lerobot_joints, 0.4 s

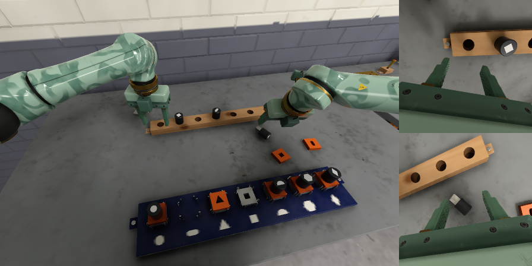R joints 108 53 -106 113 -136 78 44, 556 -239 64, 45 2 -90, 3 -100 0, 64. L joints 92 29 -79 88 123 -119 -86, 546 141 73, 0 -1 -100, -7 -100 1, 60. Torso joints 269. Base. Head 0 49. Camera 173 0 441, 66 0 -75, 0 -100 0
{"right_j1.pos": 107.7, "right_j2.pos": 52.6, "right_j3.pos": -106.1, "right_j4.pos": 113.2, "right_j5.pos": -136.4, "right_j6.pos": 78.0, "right_j7.pos": 43.8, "right_grip.pos": 58, "left_j1.pos": 92.2, "left_j2.pos": 29.4, "left_j3.pos": -79.0, "left_j4.pos": 88.2, "left_j5.pos": 123.2, "left_j6.pos": -118.7, "left_j7.pos": -86.1, "left_grip.pos": 55, "t1.pos": 269.3, "forward.pos": 0.0, "left.pos": 0.0, "turn_left.pos": 0.0, "pan.pos": 0.1, "tilt.pos": 48.8}

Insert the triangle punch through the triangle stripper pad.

{"right_j1.pos": 103.3, "right_j2.pos": 65.1, "right_j3.pos": -106.1, "right_j4.pos": 118.1, "right_j5.pos": -131.6, "right_j6.pos": 48.8, "right_j7.pos": 23.5, "right_grip.pos": 58, "left_j1.pos": 92.2, "left_j2.pos": 29.4, "left_j3.pos": -79.0, "left_j4.pos": 88.2, "left_j5.pos": 123.2, "left_j6.pos": -118.7, "left_j7.pos": -86.1, "left_grip.pos": 55, "t1.pos": 269.5, "forward.pos": 0.0, "left.pos": 0.1, "turn_left.pos": 0.0, "pan.pos": 0.2, "tilt.pos": 48.7}
